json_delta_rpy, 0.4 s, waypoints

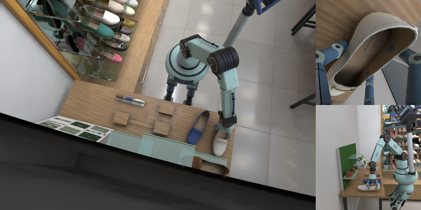R 367 339 51, 0 23 -97, -3 97 23, 80, tips 0 -51 147, 36 28 147, -39 26 147. Base. Camera 737 -12 1291, -33 -9 -94, -24 97 -1

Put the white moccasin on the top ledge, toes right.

{"arm": {"position": {"x": 11.6, "y": -38.4, "z": 150.3}, "rotation": {"roll": -0.3, "pitch": 0.1, "yaw": -17.4}, "grip": 0.46, "thumb": {"thumb_x": 0.0, "thumb_y": 31.5, "thumb_z": -6.5}, "index": {"index_x": -7.9, "index_y": -13.3, "index_z": -1.5}, "middle": {"middle_x": 11.8, "middle_y": -23.2, "middle_z": -5.0}}, "base": {"forward": -0.1, "left": 0.1, "turn_left": 0.0}}
